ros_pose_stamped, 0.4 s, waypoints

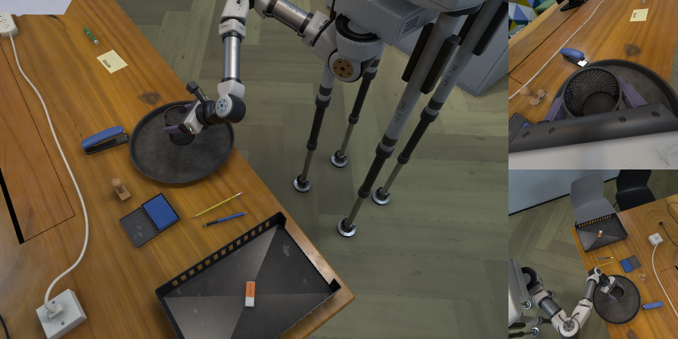R 704 -250 130, 45 -73 -51, -86 -52 -2, 79. Camera 954 468 934, -34 -44 -83, -79 62 -1
pose: {position: {x: 0.7038, y: -0.2502, z: 0.1303}, orientation: {x: 0.755, y: -0.433, z: 0.434, w: 0.234}}
gripper: {position: 0.0793}

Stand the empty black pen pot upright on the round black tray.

pose: {position: {x: 0.7001, y: -0.2564, z: 0.0848}, orientation: {x: 0.756, y: -0.430, z: 0.431, w: 0.240}}
gripper: {position: 0.0693}
